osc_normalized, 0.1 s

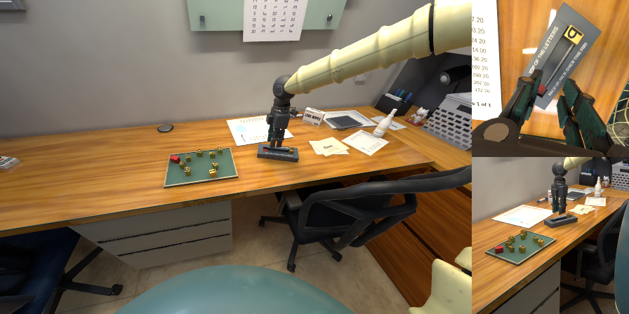R 717 -154 92, 1 0 -100, -99 -11 -1, 35. Camera 134 2 511, 74 2 -67, 3 -100 0

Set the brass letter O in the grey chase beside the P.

[-0.002, 0.175, 0.003, -0.008, 0.000, 0.180, 0.38]
